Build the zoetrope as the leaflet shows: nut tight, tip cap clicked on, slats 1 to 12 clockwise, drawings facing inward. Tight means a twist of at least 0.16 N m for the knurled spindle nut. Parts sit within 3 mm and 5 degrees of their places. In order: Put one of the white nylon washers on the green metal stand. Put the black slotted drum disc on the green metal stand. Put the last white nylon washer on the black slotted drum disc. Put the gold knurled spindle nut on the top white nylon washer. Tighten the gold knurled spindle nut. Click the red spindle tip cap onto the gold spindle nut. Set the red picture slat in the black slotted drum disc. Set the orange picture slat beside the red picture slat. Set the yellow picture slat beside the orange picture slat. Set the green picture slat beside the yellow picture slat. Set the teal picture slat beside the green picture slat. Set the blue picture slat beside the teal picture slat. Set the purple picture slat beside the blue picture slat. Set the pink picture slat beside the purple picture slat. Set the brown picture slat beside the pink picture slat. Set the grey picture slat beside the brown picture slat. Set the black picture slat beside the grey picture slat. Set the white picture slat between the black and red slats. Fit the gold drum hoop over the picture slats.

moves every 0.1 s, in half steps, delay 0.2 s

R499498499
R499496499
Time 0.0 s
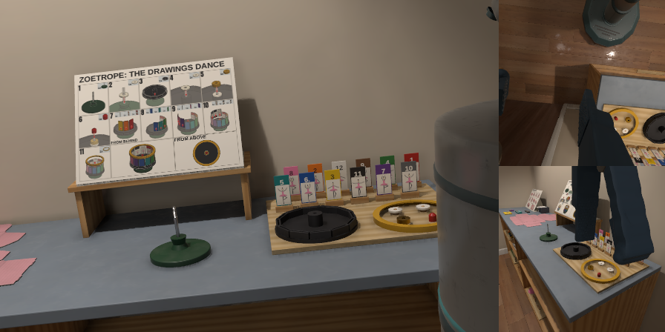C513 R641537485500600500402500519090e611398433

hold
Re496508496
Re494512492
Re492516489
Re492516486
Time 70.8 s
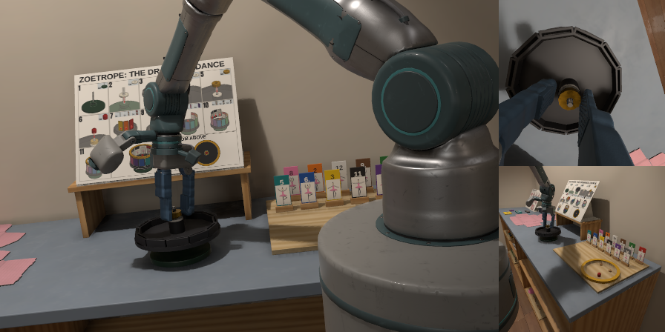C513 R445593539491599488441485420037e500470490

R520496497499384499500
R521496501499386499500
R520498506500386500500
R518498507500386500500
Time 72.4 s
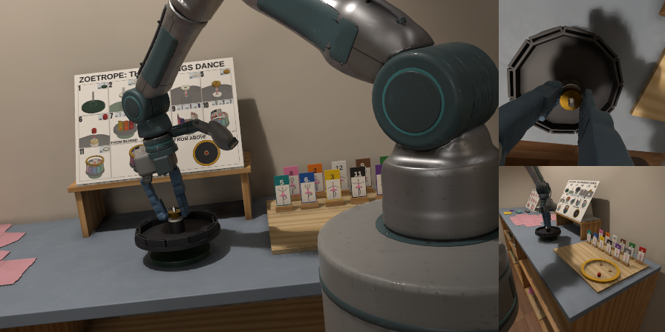C513 R452593543516599501599484502029e495472488

R504496496500526500492
R503496492500552500500
R501496487500584500500
R499498484500608500500
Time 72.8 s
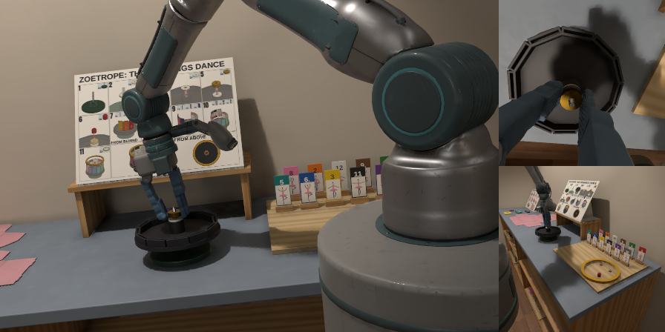C513 R452593542516599499598484490028e495473488

R496498484500620500500
R492496486500622500500
R489498489500624500500
R489498492500624500500
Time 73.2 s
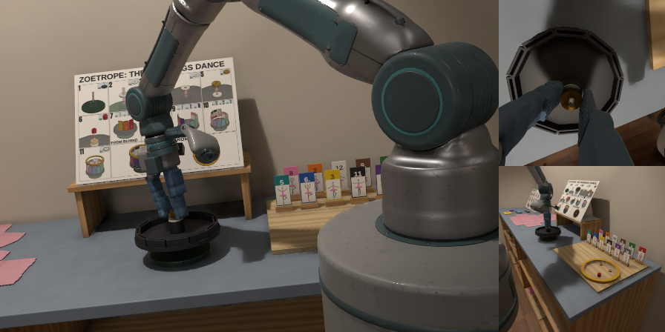C513 R450593539511599489565485425028e496473490

R487498496501622501500
R487498499501622501500
R487498504501622501500
R489498506500624500500
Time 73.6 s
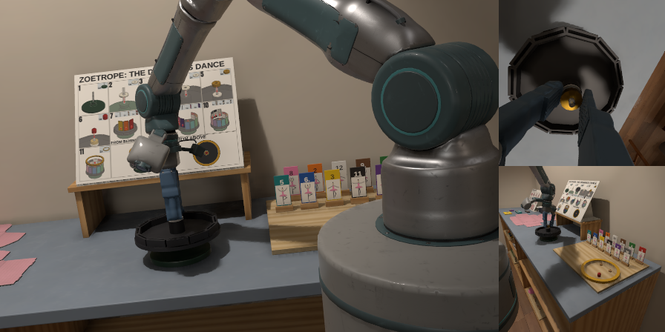C513 R447593538498599485485485402028e499471491

R490498510501624501500
R493498513501622501500
R497498514501622501500
R501498516501622501500
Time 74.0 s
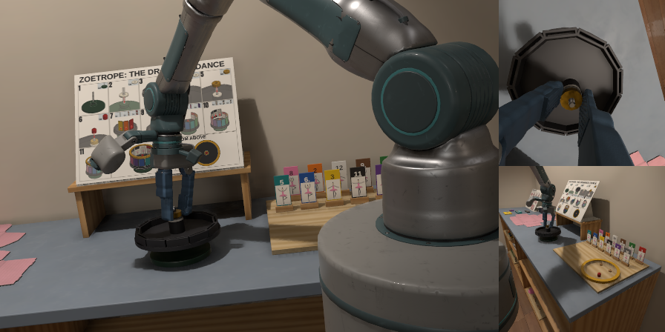C513 R444593540487599492415485449028e501468490

R504498516501620501500
R507498516503616500500
R511498514503612500500
R513496510503606500500
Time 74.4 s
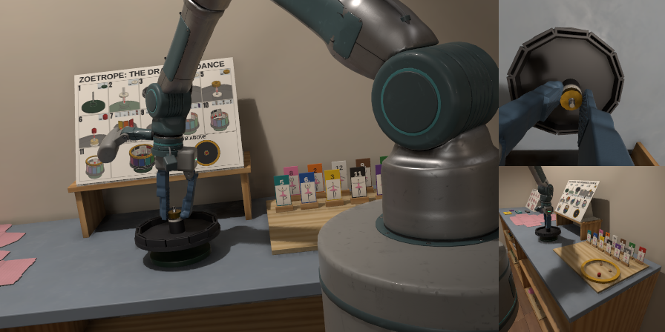C513 R444593544486599504406485531028e500466488

R514496508501596501500
R514496506501586501500
R513498501503580500500
R511498500501572499500
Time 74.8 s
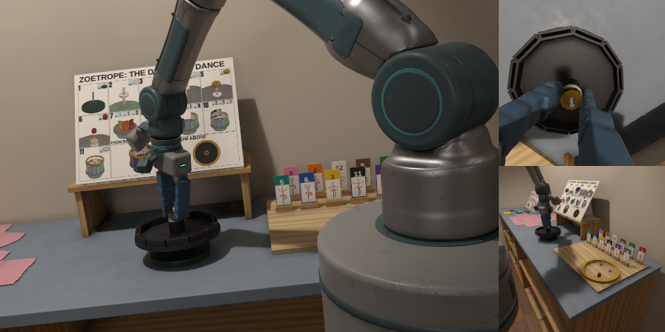C513 R446593546492599513450485585029e499465486

R508498497501556499500
R507498499501538499500
R504498499503522500500
hold
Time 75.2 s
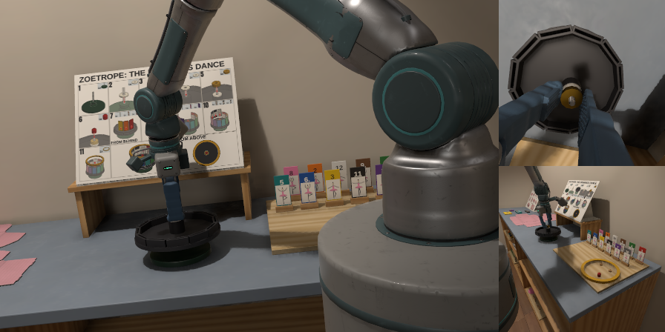C513 R448593546499599515492485598028e498466485

hold
R501500499500502500515
R501498499500502500507
hold
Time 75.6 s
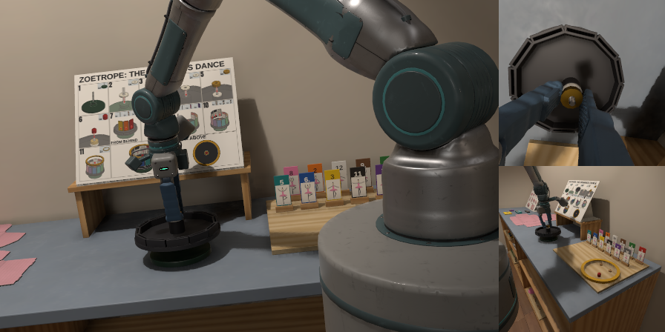C513 R448593546500599516497484599028e498466485

hold
hold
R501486499
R501472501500500500488
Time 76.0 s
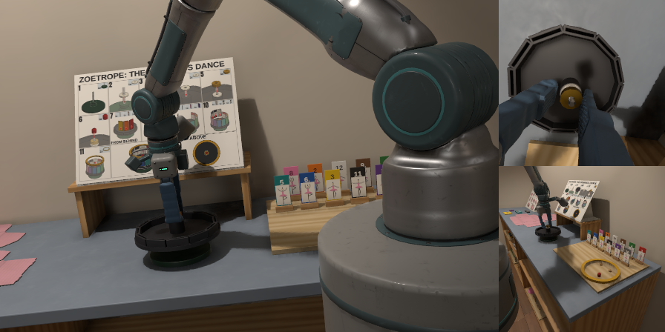C513 R448593547500599516498484599036e498466485

R507442501501498501500
R518410504501494501500
R555414499501490501500
R598450499503488500500
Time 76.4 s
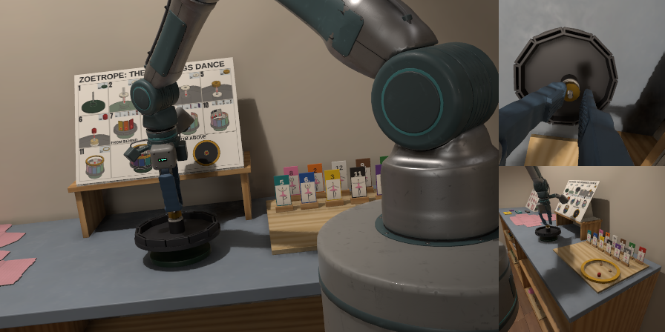C513 R449583547500599516496484599024e502460483

R630484497503488500500
R640498499503488500500
R641502497503488500500
R641504497501488499500
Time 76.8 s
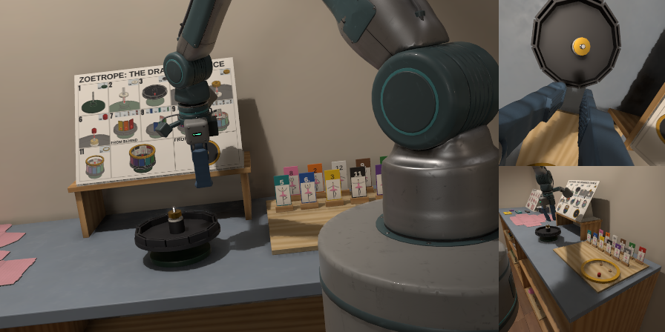C513 R472577547497598518488481598024e516449480

R641502497501488499500
R639502497501490499500
R639502497503490500500
R640504499503488500500
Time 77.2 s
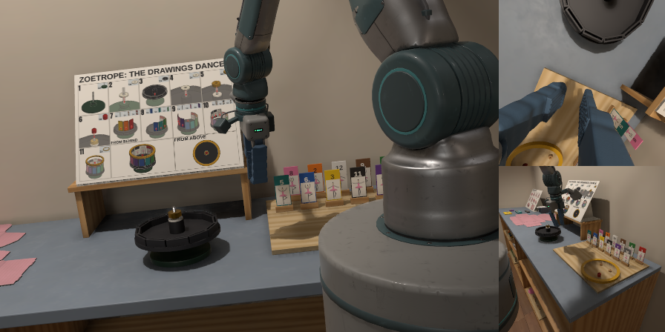C513 R501578547495598520480480596024e530442480

R641506497503488500500
R641506497503488500500
R641506497501490499500
R640506499503490497500
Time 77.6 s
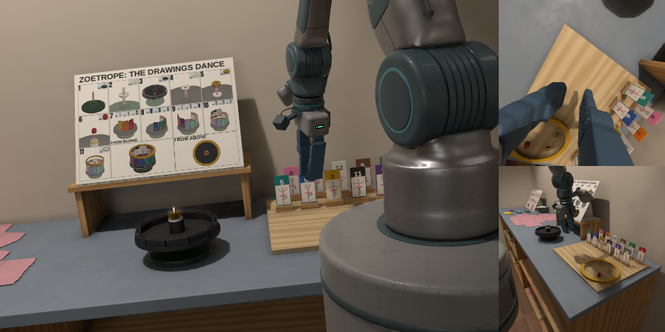C513 R530580547493597521472478593024e545439480

R639506497504488499500
R640508499503488500500
R636508497503488500500
R626508499501490499500
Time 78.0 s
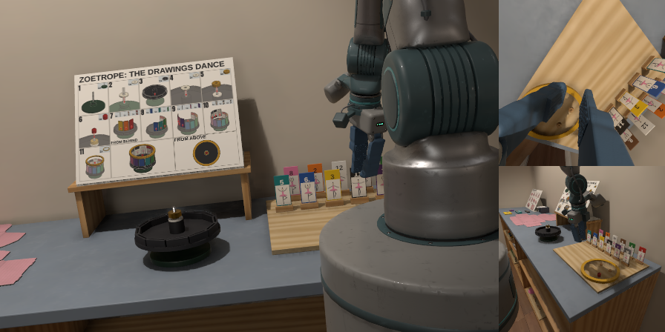C513 R558581548491597523464475590024e560440481

R609506499501492499500
R589506499501492499500
R564504499
R538502499500496500500
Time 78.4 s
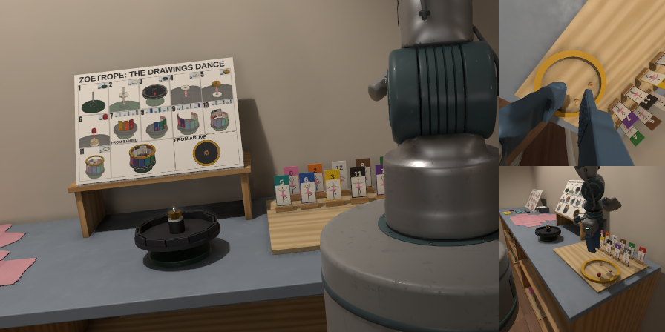C513 R582583548489597523458474587024e573442482

R518500499
hold
hold
hold
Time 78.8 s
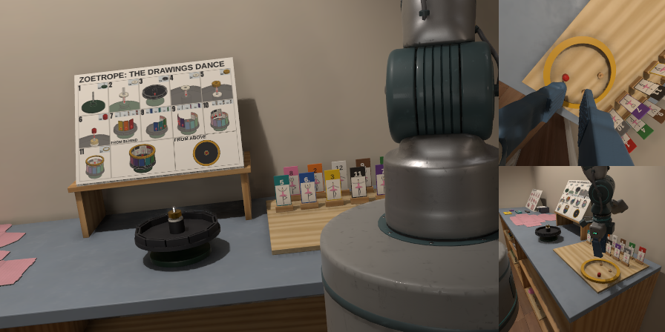C513 R587584548488597523457474586024e577443482

hold
hold
R496498499
hold
R496498499
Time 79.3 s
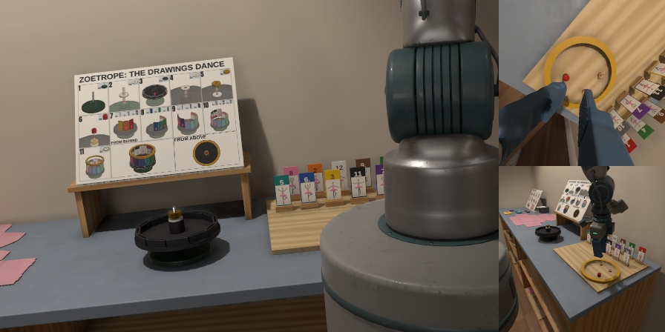C513 R587584548488597523457474586024e577443482

hold
hold
R497512497
R497530497
R497562497
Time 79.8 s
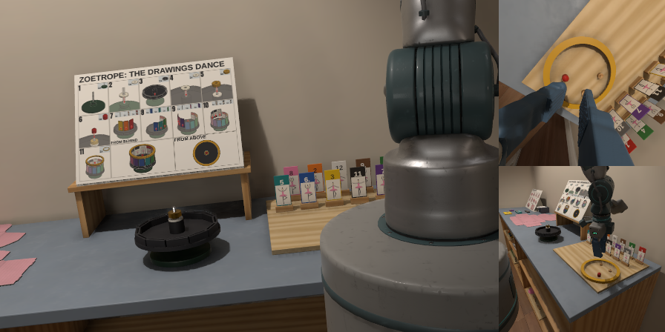C513 R587584548488597523457474586024e577443483

R497584497
R496592496
R499584496501500499500
R501564496
